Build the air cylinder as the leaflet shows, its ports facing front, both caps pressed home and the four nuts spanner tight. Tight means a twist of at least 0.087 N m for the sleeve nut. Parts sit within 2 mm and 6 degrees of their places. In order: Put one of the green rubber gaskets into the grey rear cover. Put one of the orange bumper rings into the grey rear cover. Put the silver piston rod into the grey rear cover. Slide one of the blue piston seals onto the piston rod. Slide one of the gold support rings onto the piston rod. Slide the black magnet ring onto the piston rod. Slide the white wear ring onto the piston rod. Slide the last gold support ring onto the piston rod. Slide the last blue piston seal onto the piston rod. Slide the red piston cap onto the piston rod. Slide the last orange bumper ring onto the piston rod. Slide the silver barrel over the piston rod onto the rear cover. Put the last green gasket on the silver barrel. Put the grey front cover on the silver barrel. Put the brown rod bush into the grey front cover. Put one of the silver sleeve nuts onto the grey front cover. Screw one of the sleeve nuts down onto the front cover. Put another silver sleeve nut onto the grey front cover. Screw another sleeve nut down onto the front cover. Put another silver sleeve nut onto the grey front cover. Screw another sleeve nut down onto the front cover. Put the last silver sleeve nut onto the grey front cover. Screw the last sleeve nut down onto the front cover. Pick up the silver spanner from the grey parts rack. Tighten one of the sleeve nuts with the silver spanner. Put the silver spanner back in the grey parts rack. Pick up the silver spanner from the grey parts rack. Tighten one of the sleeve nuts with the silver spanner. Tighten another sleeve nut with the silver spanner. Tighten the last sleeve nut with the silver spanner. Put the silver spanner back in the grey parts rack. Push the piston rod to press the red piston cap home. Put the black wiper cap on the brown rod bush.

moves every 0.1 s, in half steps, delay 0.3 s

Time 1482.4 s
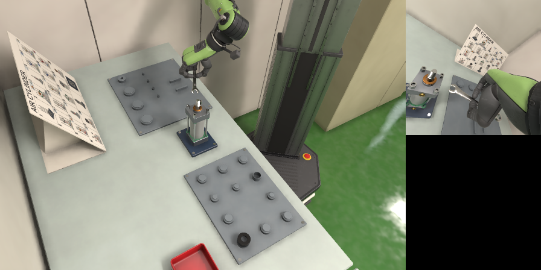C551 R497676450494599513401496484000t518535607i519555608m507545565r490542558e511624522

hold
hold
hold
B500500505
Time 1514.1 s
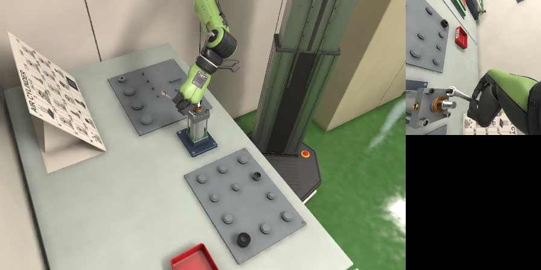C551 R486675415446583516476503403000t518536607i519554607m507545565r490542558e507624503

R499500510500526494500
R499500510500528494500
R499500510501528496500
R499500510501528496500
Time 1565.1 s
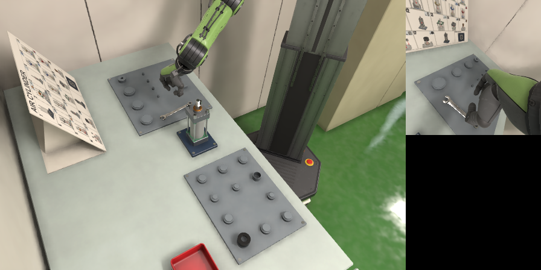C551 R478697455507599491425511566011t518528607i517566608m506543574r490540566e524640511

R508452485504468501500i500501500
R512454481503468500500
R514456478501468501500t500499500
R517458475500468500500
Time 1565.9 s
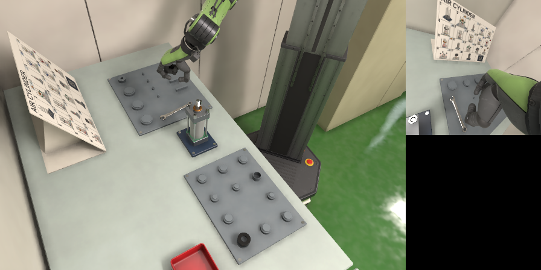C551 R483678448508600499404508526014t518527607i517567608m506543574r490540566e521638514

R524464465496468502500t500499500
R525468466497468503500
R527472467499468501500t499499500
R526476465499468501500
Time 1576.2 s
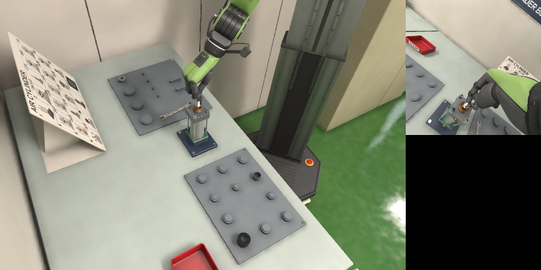C551 R501671422500600500418500443000t516564614i524546622m505538617r489543556e531653503

Rt499461512i502518503m501528509r500499506
Ri502520504
Rt499461512i502519505
Rm501521509
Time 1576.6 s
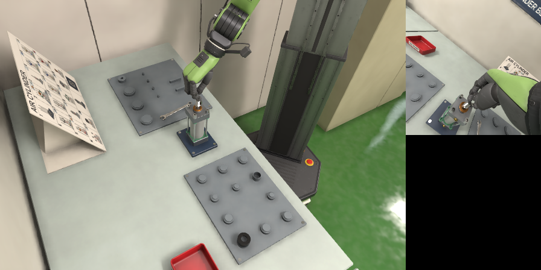C551 R501671422500600500418500443000t516561613i523550621m505545616r490541563e531653503

Rt499464512i502520505
hold
hold
hold
Rm501521510
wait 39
Rt499467511i501516505m501518508
Rt499464511i502522505m501523509
Rt499456512i501532506m501535510
Rt498446512i503535506m501543510
Rt497440512i502546506m501545509
Rt500460501i499529500m501531501
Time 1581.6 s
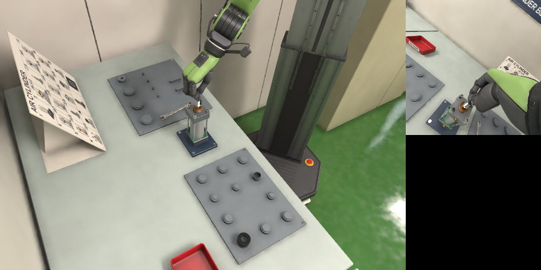C551 R501671422500600500418500443000t516560613i523550620m505547615r490540566e531653503

hold
Rt501488498i499510498
hold
hold
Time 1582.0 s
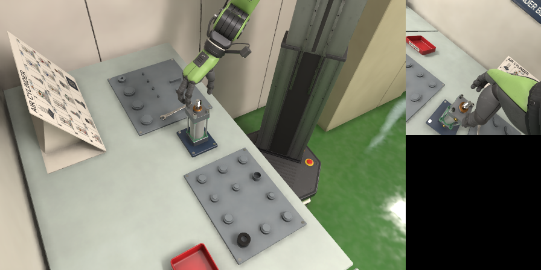C551 R501671422500600500418500443082t514500625i525596626m506597626r490540566e531653503

hold
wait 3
R500502500t500505501i500494501m500494500
R500504500t500511501i500488501m500488500
R500506500t500513501i500489500m500488500
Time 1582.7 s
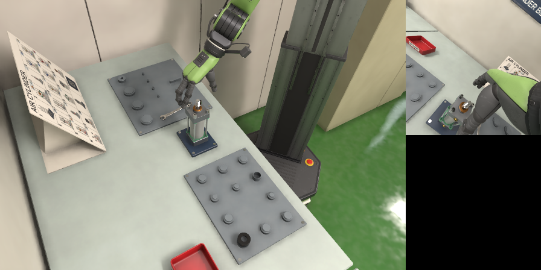C551 R501671422500600500418500443096t515488623i524606624m506607625r490540566e531653503

R500508500t500512500i500493499m500488500
R501508499t500512500i500492499m500488500
R503506500500498500500t500512500i500489500m500488500
Rt500513500i500489500m500488500
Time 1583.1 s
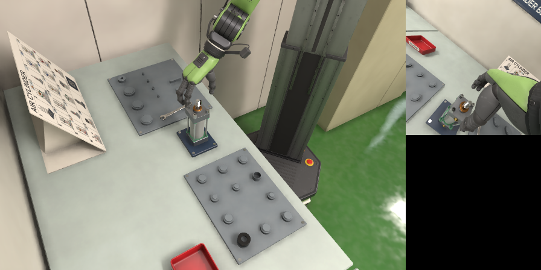C551 R501672422500600500418500442075t515502625i524592626m506593625r490540566e531653504

Rt500511500i500488500m500488500
R500500500t500509500i500489500m500493500
Rt500502500i500495500m500494500
Rt500503500i500496500
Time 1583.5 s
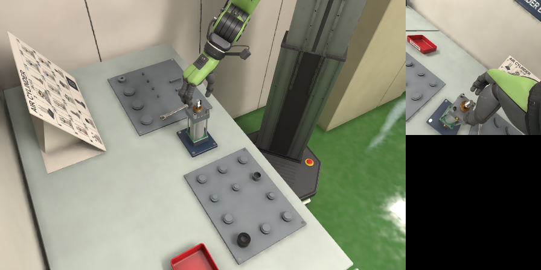C551 R501673422500600500419500442045t515517625i524578626m506577626r490540566e531654504

R500508500t500502499m500498499e499508499
R500522500t501511498i499493499m500495498r500500498e499522499
R500534500t500502500i500498500m500498500r500500501e499534499
R500534500t500506499i500496499m500496499r500500499e500534497
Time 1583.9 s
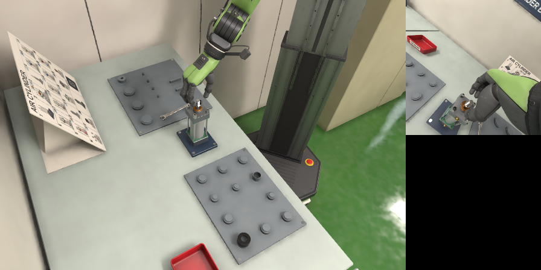C551 R501673422500600500419500442034t515522624i524571626m506571625r490540566e531654504

R500520500t499496501i500503500m500502501r500500501e500522497
hold
Rm500503501
hold
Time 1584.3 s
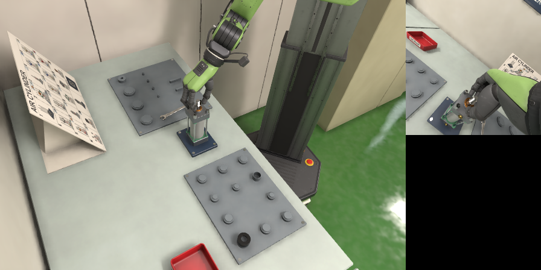C551 R501680422500600500419500442025t515528624i523567625m506567624r490540565e531660504

hold
hold
hold
hold
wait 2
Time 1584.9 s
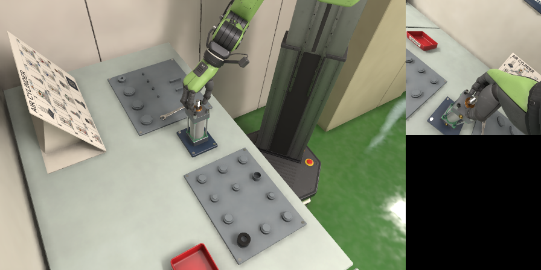C551 R501679422500600500419500442032t515524624i523570625m506570625r490540566e531660504

Rt500505500i500497500m500496500
Rt500506500m500495500
Ri500496500m500495500
Rt500505500i500496500m500495500
Rt500504500m500495500
Rt500504500i500496500m500495500
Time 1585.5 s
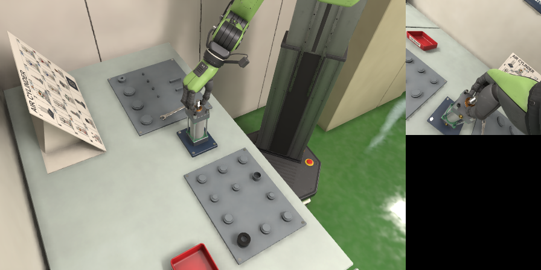C551 R501679422500600500419500442024t515528624i523568625m506566625r490540566e531660504

Rt500504500i500496500m500495500
Rt500504500i500496500m500497500
Rt500504500i500496500m500500499
Rt500500499i500496500
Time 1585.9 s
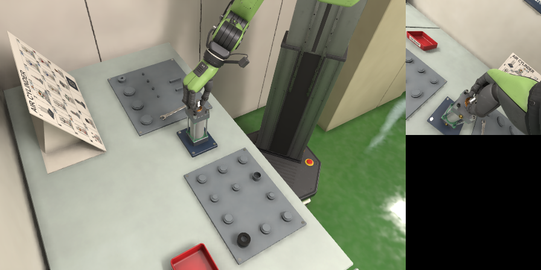C551 R501679422500600500419500442014t515533624i523563625m506561626r490540566e531660504

Rt500502499i501500500m500498499
Rt501509498i500498499m500494499r500500499
Rt502515496i499495498m500492498r500500497
Rt501515495i499494498m499492497
Rr500500497
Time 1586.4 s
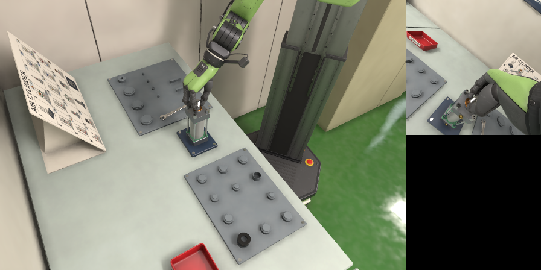C551 R501679422500600500419500442011t515534624i524560625m506560625r490540566e531660504

Rt501515495i499494498m499491496r500500497
R500498500i498494498
R500494500i498494498r500500497e501494499
Rt501515495
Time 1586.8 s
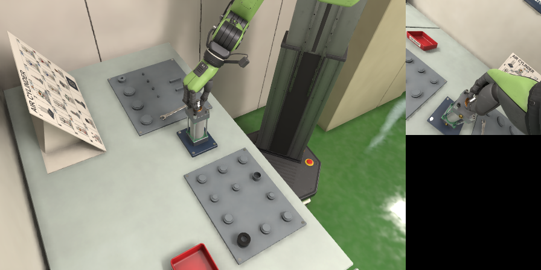C551 R501679422500600500419500442008t515537624i524559625m506560626r490540563e531660504

Rt501517494i499492498m500490496r500501497
Rt502519493i499491497m500489495
Rr500501498
Rt501519493r500501499
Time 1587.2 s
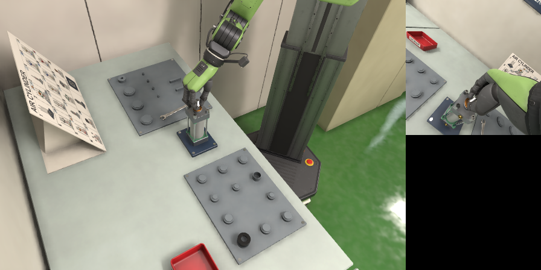C551 R501679422500600500419500442007t515537624i523559625m506559626r490540559e531660504

Rt501518493i498492497r500501499
R501494499
R501490499e500492497
R501488501e500490500
R501492501
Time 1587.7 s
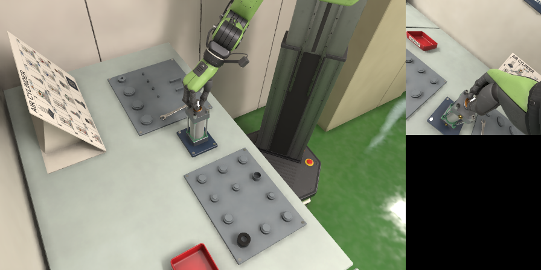C551 R501679422500600500419500442007t516537624i524558625m506559626r490542556e531660504

R501496501
hold
hold
R501496499
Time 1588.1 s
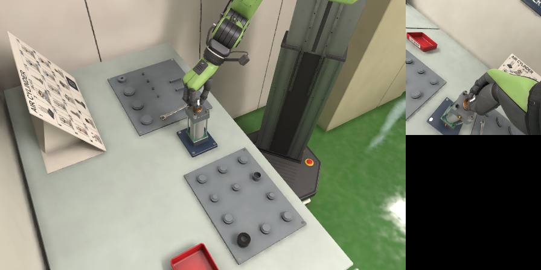C551 R501677422500600500419500442007t516537624i524558625m506559626r490542556e531658504

R501490499e500492497
R500486500e501488499
hold
R503496500
hold
